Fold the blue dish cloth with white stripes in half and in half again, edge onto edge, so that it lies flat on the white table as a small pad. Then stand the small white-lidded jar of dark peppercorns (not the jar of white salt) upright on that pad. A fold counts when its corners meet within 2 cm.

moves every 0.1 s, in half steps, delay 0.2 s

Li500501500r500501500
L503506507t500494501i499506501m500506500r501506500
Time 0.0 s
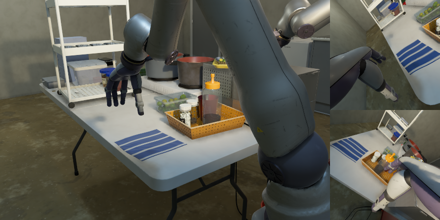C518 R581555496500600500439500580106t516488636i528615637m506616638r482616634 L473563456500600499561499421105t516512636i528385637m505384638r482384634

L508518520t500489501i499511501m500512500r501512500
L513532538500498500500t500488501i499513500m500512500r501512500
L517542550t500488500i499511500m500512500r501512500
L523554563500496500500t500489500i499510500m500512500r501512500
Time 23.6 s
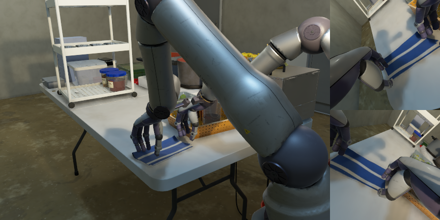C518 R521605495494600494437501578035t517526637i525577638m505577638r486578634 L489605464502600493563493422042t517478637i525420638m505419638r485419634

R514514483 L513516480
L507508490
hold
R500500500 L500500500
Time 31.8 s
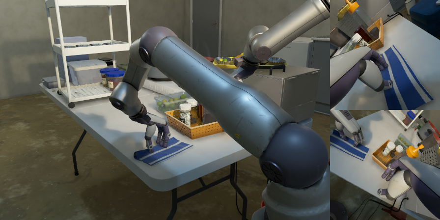C518 R564578495511598483446521582035t517526637i525577638m505577638r486578634 L492614490502600502428503430042t517478637i525419639m506419638r485419634

Lt500495500i499507499m500506499r500505500
L500510500
Li499507500m500505500r500505500
R500500500 L503510499t500495500i500505500m500504500r500505500
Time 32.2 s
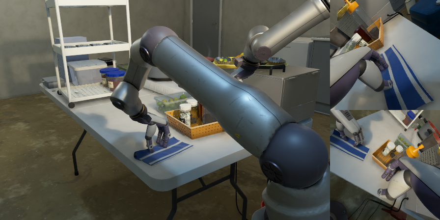C518 R564578495511598483446521582035t517526637i525577638m505577638r486578634 L492614490502600502428502430038t516477637i525423638m506422638r486421634

Li500505500m500504500r500505500
Lt500495500i499506500m500505500r500505500
L501510498t501495500m500504500r500505500
Lt501494500i500505500m500504500r500505500
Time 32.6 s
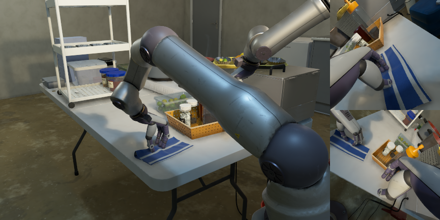C518 R564578494511598483446521582035t517526637i525577638m505577638r486578634 L492614490501600501428502430029t516474637i524430638m506428638r486428634

Lt501494500i499506500m500505500r500505500
Lt501494500r500505500
Lt501494500i499506500m500505500r500505500
Lt501494500i499506500m500505500r500505500
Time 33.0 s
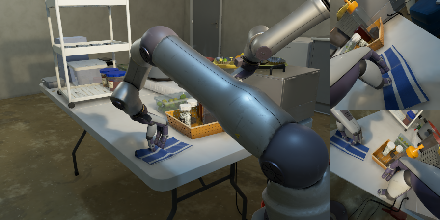C518 R564578494511598483446521582035t517526637i525577638m506577638r486578634 L492614490501600502428502430018t516470637i523437638m505434638r487434634

Lt501494500i499506500m500505500r500505500
Lt500494500i499506499m500505500r500505500
Lt500494499i500505498m500505500r500505500
Lt500493500m500505500r500505500
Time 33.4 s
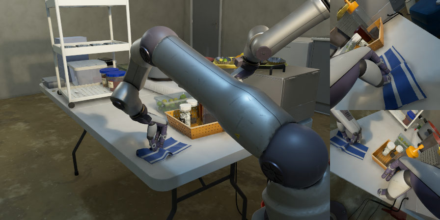C518 R564578494511598483446521582035t517526637i525577638m505577638r486578634 L492614490502600502428502430006t516464637i523444638m506440638r487440634

Lt501499500i500502499m500505500r500505500
L501508498t501498500i500501500m500503500
L499494497500500500500t502488496i499506498m500503498
L496478495499500502500t503478492i499511495m500505496
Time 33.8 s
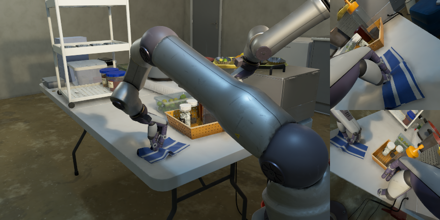C518 R564578494511598483446521582035t517526637i525577638m505577638r486578634 L492614490502600502428503430000t516462637i523445638m506445638r488446634

L493462493t504471488i499516493m500507495
L491456492496500502500m500507496
L487452487494500506500
L481448482493500507500
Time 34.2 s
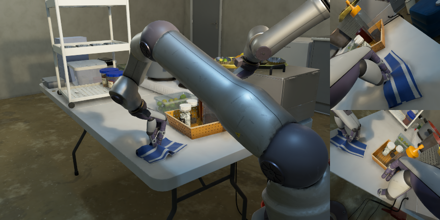C518 R564578494511598483446521582035t517526637i525577638m505577638r486578634 L491609489501600501428501430000t516459637i523445638m506446637r488447634

L477446477492500509500
L475446476491500511500
L475448476490500508500
L478452478491500506500
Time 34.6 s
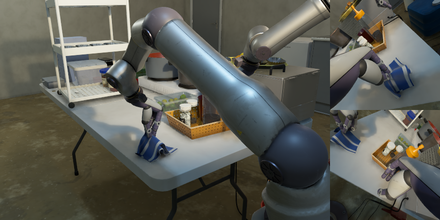C518 R564578494511598483446521582035t517526637i525577638m506577638r486578634 L487597485495600495429493430000t516459637i523445638m506446637r488447634

L484464484494500506500
L488476489497500505500
hold
L498496499499500502500
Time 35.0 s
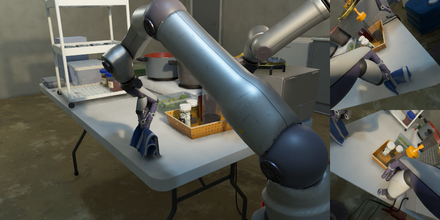C518 R564578495511598483446521582035t517526637i525577638m505577638r486578634 L482588480490599490429486431000t516459637i523445638m506446637r488447634

hold
hold
hold
hold
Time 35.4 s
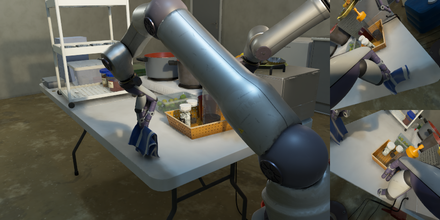C518 R564578495511598483446521582035t517526637i525577638m506577638r486578634 L482587480489599489429485431000t516459637i523445638m506446637r488447634

hold
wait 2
L487504494502502497500
L471510485503506495500
L460516478507508493500
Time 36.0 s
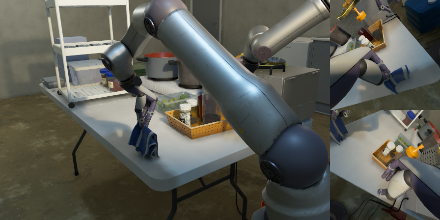C518 R564578495511598483446521582035t517526637i525577638m505577638r486578634 L481587480489599490429485431000t516459637i523445638m505446637r488447634

L455520474508510491500
L452528475507512490500
L457536478507512490500
L462542482506510492500
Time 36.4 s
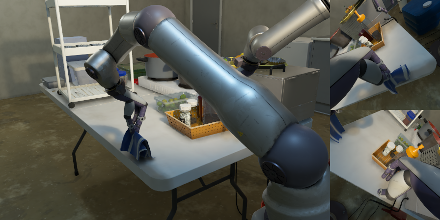C518 R564578495511598483446521582035t517526637i525577638m506577638r486578634 L473591475495600495424493436000t516459637i523445638m506446637r488447634

L466544482506510492500
L474546485504510493500
L481546489503506495500
L487544494
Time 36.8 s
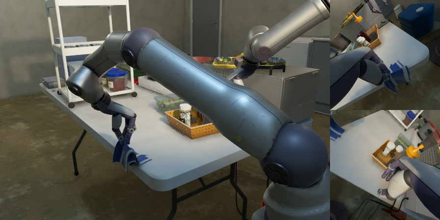C518 R564578495511598483446521582035t517526637i525577638m505577638r486578634 L465600471501600500419501442000t516459637i523445638m505446637r488447634

L492540497
L497534498
L498528499
L500516500
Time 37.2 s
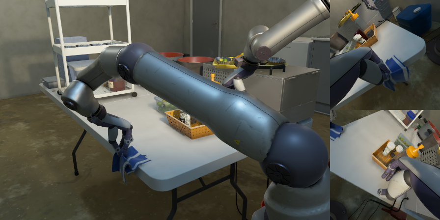C518 R564578495511598483446521582035t517526637i525577638m505577638r486578634 L463609470503600501418503443000t516459637i523445638m505446637r488447634

L500504500502502501500
hold
L500500500500500500500
L500500500
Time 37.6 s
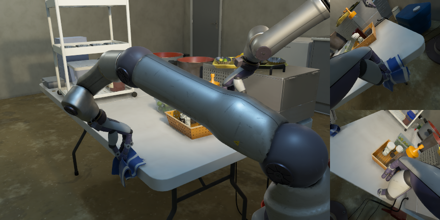C518 R564578495511598483446521582035t517526637i525577638m505577638r486578634 L462612470502600502417503444000t516459637i523445638m506446637r488447634

hold
L502488501
L505470503
L508456506
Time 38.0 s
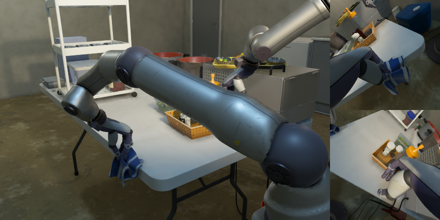C518 R564578495511598483446521582035t517526637i525577638m506577638r486578634 L462612470503600502417503444000t516459637i523445638m506446637r488447634

L510452507
L517452511
L523454516
L528464519
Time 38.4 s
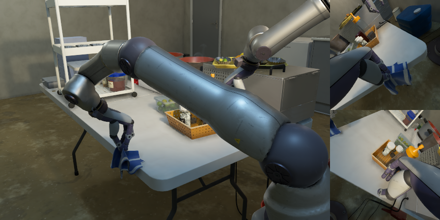C518 R564578495511598483446521582035t517526637i525577638m506577638r486578634 L464603471502600502417503444000t516459637i523445638m505446637r488447634

L533476522
L532494521
L525512517
L518524512
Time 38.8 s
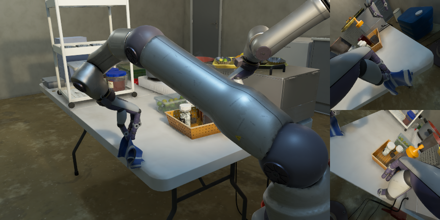C518 R564578495511598483446521582035t517526637i525577638m505577638r486578634 L471596475502600502417503444000t516459637i523445638m506446637r488447634

L513524509
L508516506
hold
hold
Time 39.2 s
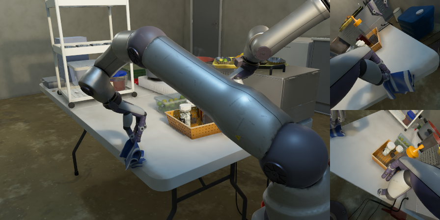C518 R564578495511598483446521582035t517526637i525577638m505577638r486578634 L474600478502600501417503444000t516459637i523445638m506446637r488447634

L500500500
hold
L503492502500496500500
L510478507500486500500
L517468511500478500500
L521462512500474500500
